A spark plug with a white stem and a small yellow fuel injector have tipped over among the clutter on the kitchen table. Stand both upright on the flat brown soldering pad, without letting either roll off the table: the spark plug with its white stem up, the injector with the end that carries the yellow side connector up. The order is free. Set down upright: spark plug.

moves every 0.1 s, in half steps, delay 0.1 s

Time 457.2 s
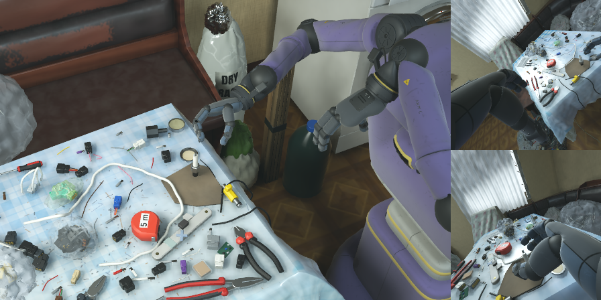C548 R509804531486548413401488509037t517513605i526567607m507567607e577803630 L572749484500600500590500544083t517511604i526408607m507408607e616734428

R514494473529482504500
R515492472531480503500
R514492470531480503500
R515494472531482506500
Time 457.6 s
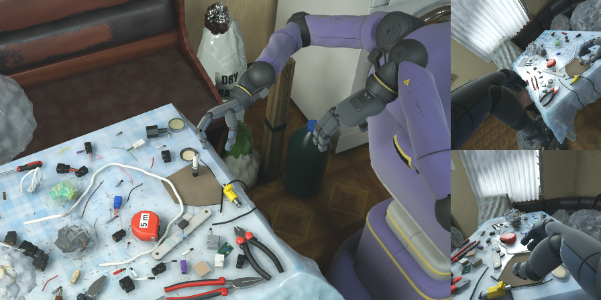C548 R512803525496567426402484492037t517513605i526567607m507567607e569795627 L572750484501600500590500544083t517511604i526408607m507408607e616734428

R514494473529482504500
R514492473529482504500
R515494472529482504500
R517496470532482504500
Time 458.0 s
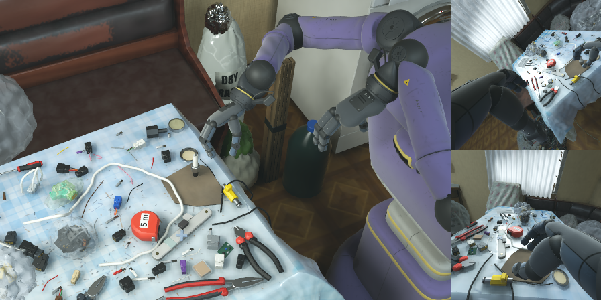C548 R515803519502581442404485475037t517513605i526567607m507567607e562792621 L572750484501600500590500544083t517511604i526408607m507408607e616734428

R517498470532482504500
R517502470529482504500
R516508469529482504500
R514514467529482504500
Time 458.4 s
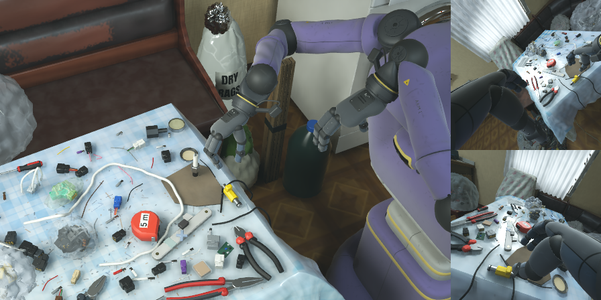C548 R518804514506593463409489459037t517513605i526567607m507567607e556790611 L572750484500600500590500544083t517511604i526408607m507408607e616734428

R514520470528484503500
R514524476525484502500
R510528484519488505500
R509530492511494504500
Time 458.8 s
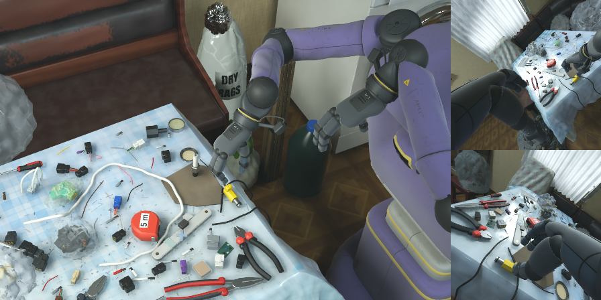C548 R520810508507598483416497447037t517513605i526567607m507567607e552789601 L572750484500600500590500544083t517511604i526408607m507408607e616734428

R506524498506498501500
R503512500e499500498
R502502499
hold
